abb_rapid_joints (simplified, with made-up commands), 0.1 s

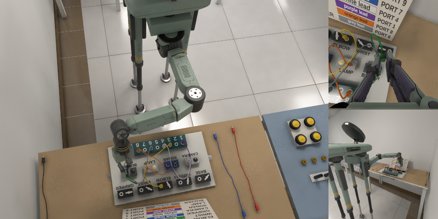R joints -9 100 85 90 111 86 -95, 795 -345 179, 53 -6 -85, 19 -97 18, 13. Torso joints 606. Base. Camera 1085 -312 1533, -38 15 -92, 24 97 6
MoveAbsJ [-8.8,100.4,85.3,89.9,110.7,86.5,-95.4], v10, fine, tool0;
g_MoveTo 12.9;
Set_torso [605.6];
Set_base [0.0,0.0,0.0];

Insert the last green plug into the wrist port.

MoveAbsJ [-13.8,100.2,90.2,96.6,120.3,82.3,-90.2], v300, fine, tool0;
g_MoveTo 0.1;
